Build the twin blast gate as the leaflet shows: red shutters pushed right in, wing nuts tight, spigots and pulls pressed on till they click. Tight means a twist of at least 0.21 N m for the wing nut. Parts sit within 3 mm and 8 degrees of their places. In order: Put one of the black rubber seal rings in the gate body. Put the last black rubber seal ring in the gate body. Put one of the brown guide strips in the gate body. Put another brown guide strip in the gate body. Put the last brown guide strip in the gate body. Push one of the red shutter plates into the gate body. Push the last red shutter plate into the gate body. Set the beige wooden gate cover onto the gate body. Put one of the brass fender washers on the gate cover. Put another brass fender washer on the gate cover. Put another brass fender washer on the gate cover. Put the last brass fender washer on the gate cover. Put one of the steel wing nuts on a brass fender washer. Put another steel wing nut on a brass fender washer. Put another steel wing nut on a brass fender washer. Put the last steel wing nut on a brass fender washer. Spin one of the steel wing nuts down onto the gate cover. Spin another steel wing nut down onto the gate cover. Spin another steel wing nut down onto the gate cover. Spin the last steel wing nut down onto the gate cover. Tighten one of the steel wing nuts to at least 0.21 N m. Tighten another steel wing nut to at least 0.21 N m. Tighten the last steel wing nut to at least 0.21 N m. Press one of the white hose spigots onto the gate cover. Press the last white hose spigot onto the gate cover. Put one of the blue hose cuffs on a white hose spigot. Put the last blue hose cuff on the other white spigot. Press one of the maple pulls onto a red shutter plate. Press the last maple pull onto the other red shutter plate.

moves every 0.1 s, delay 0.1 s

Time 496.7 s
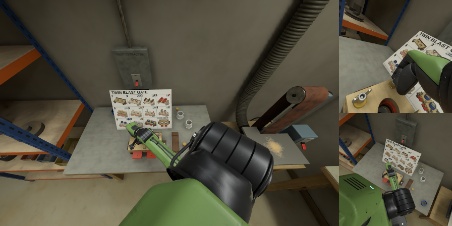C551 R435672344471594518437467570000t521544580i517548624m506543575r490540566e522638272 E451552

R511499502500501500500i500496499
R512500500500501500500i501495498
R512500499i501493497
R511500498i501493497
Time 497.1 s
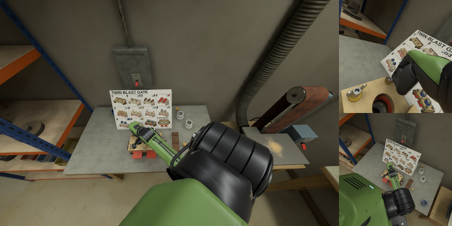C551 R439672345471594519438467571000t521544580i517549624m506543575r490540566e526638273 E451552

R509501496i501492497
R507501495500500500500i501492497
R506500494i501494498
R503500493i501493497
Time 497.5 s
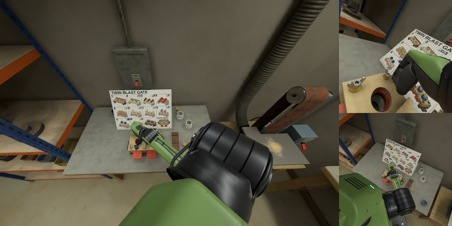C551 R442672344471594519438467571000t521544580i518544623m506543575r490540566e529637271 E451552

R500500492500499500500i500499499
R498500493i499505502
R496500494499499500500i498508504
R494500495i499507503
